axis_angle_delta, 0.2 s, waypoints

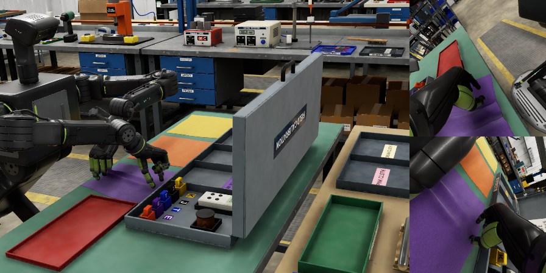R 486 3 22, 26 0 -97, 0 100 0, 20, tips 15 22 125, 15 71 125, 6 43 75, -10 40 66, -22 39 60. L 297 -29 27, -9 0 -100, 0 100 0, 8, tips 15 -30 124, 16 -63 125, 6 -44 73, -10 -41 65, -21 -39 59. Base. Camera 1276 -1209 679, -43 84 -34, 90 44 -5

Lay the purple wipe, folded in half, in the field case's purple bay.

right position: 0.0 0.0 0.0; gripper: 2.0; thumb: 0.0 0.0 0.0; index: 0.0 0.0 0.0; middle: 0.0 0.0 0.0; ring: 0.0 0.0 -0.1; little: 0.0 0.0 0.0
left position: -0.2 -0.6 -0.6; rotation: -0.84 0.04 0.54 0.1; gripper: 0.3; thumb: 0.0 -0.6 -0.1; index: 0.1 0.6 -0.2; middle: 0.0 0.0 -0.1; ring: 0.0 0.0 -0.1; little: 0.0 0.0 0.0
base: 0.0 0.0 0.0
